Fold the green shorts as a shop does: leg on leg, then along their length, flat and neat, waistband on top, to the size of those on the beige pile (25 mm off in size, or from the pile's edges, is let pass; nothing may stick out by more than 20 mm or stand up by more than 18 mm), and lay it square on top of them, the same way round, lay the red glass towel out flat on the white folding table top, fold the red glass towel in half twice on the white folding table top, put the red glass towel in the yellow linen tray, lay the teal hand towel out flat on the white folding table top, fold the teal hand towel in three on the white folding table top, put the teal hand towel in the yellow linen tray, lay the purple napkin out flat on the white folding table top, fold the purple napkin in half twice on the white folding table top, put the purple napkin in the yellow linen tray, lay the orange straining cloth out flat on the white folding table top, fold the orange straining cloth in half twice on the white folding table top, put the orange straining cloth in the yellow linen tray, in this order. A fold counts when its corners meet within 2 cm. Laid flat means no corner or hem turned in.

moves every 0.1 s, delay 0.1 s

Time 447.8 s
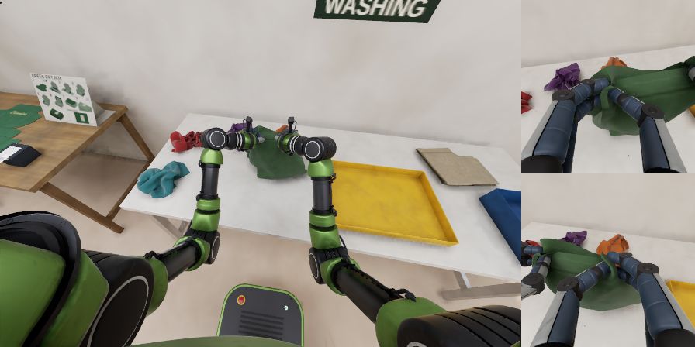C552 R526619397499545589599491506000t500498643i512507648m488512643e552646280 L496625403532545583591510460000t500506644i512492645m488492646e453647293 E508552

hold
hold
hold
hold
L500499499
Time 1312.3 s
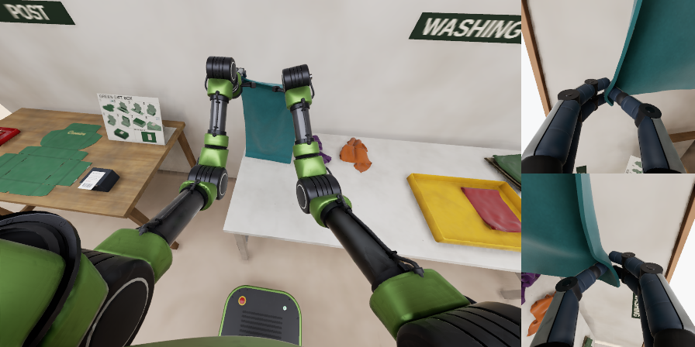C551 R536588441524518595505402517000t500494646i512510648m488508647e538607317 L478584450518518597497598482000t500507646i512494648m488496647e457612331 E508552

R506481530503500500500 L504481530503500500500
R506487534 L505487533
R506492535502500499500 L505492535502500499500
R505495532 L505495532
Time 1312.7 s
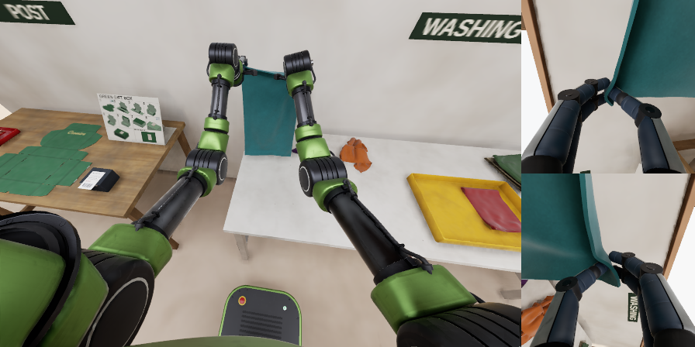C551 R538582453524515596505401515000t500494646i512510648m488508647e538595323 L479578462518516597497599485000t500507646i512494648m488496647e458600337 E508552

R504497525501499500500 L504497525
R502498516501499500500 L503498516501500500500
hold
R501499500
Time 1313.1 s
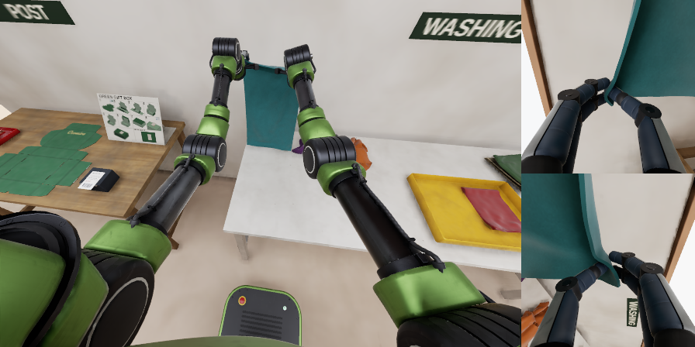C551 R539581462524514596504401514000t500494646i512510648m488508647e539580327 L481577470519514597497599486000t500507646i512494648m488496647e459590340 E508552

hold
hold
hold
hold
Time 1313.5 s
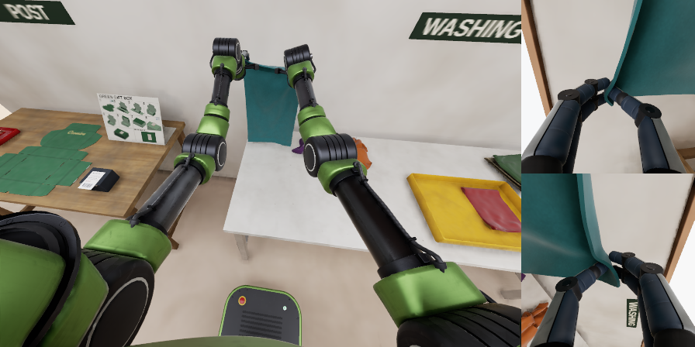C551 R539581462523514596504401513000t500494646i512510648m488508647e539579328 L481577471519514597497599486000t500507646i512494648m488496647e459589341 E508552

hold
R502499495
hold
hold
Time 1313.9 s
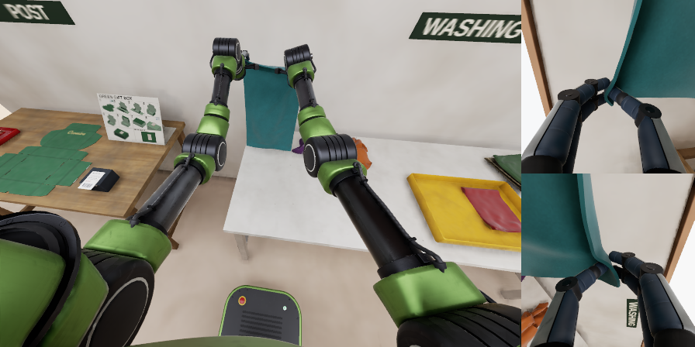C551 R539581462523514596504401514000t500494646i512510648m488508647e539579328 L481577471519514597497599486000t500507646i512494648m488496647e459589341 E508552

R501498497
hold
hold
hold
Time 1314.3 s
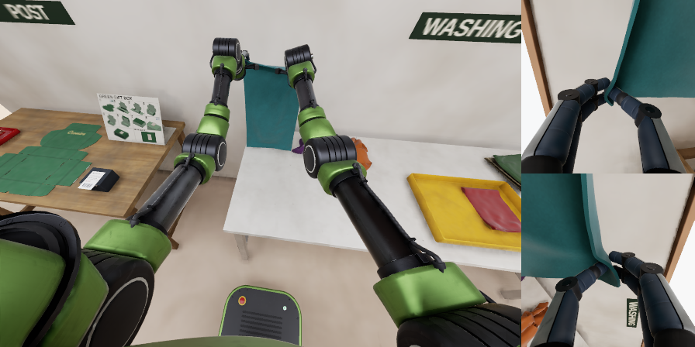C551 R539581462523514596504401514000t500494646i512510648m488508647e539580327 L481577471519514597497599486000t500507646i512494648m488496647e459589341 E508552

hold
hold
hold
hold
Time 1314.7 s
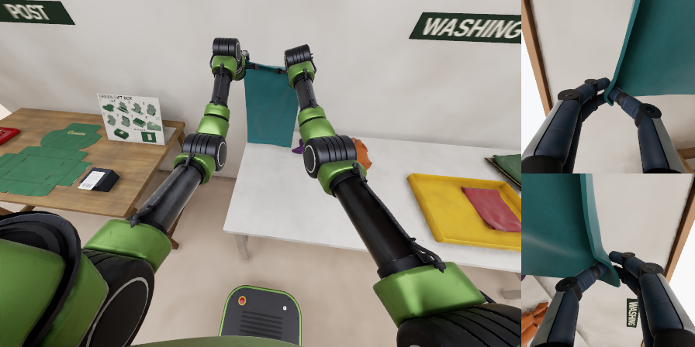C551 R539581462523514596504401514000t500494646i512510648m488508647e539580327 L481577471519514597497599486000t500507646i512494648m488496647e459589341 E508552

hold
hold
hold
hold
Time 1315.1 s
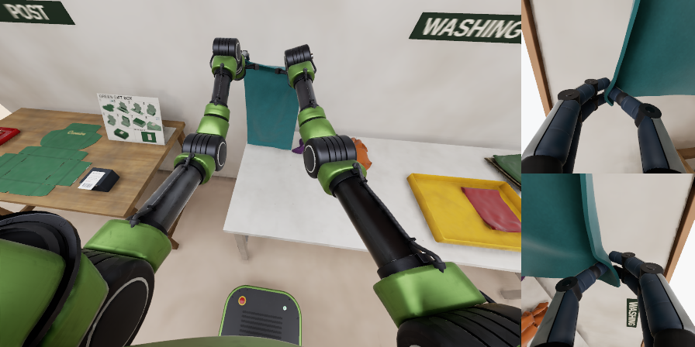C551 R539581462523514596504401514000t500494646i512510648m488508647e539580327 L481577471519514597497599486000t500507646i512494648m488496647e459589341 E508552

hold
hold
hold
hold
